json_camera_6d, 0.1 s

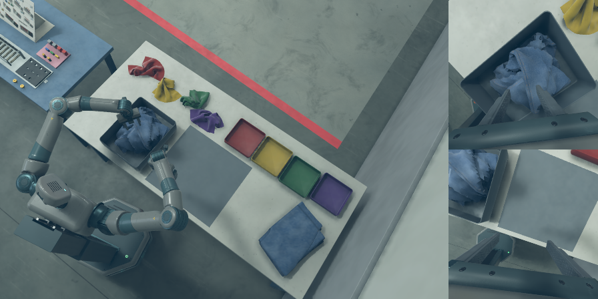R -339 130 1952, -5 34 94, 91 41 -10, 128. L -569 -149 2149, -6 34 94, 91 -37 19, 70. Base. Camera 2976, 5 -34 -94
{"right": {"position": [-0.339, 0.130, 1.952], "rotation": [0.418, -0.846, 0.330, 0.907, 0.409, -0.099], "gripper": 0.128}, "left": {"position": [-0.569, -0.149, 2.149], "rotation": [-0.410, -0.865, 0.290, 0.910, -0.367, 0.191], "gripper": 0.070}, "base": [0.000, 0.000, 0.000]}

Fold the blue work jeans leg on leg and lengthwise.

{"right": {"position": [-0.340, 0.130, 1.951], "rotation": [0.418, -0.847, 0.329, 0.907, 0.409, -0.099], "gripper": 0.128}, "left": {"position": [-0.553, -0.143, 2.164], "rotation": [-0.480, -0.834, 0.272, 0.876, -0.436, 0.207], "gripper": 0.070}, "base": [0.000, 0.000, 0.000]}
